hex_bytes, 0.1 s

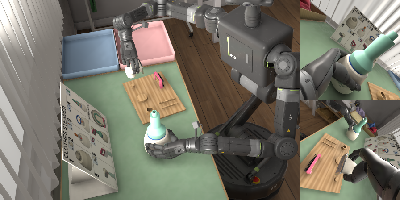R -170 1036 1336, 0 100 0, 19 0 -98, 48, tips 15 15 124, 24 78 125, 7 78 125, -10 42 56, -22 41 51. L -74 1132 958, -66 26 71, 73 1 68, 96, tips 16 18 120, 22 -100 126, 5 -101 127, -12 -103 122, -28 -98 106. Base. Camera 1192, -6 68 73, 100 9 0

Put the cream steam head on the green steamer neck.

8148CC751800801837A6A800800800800800800800800800800800800800800800800800800800800800156800800800800800800800800800800800800800800800800800800
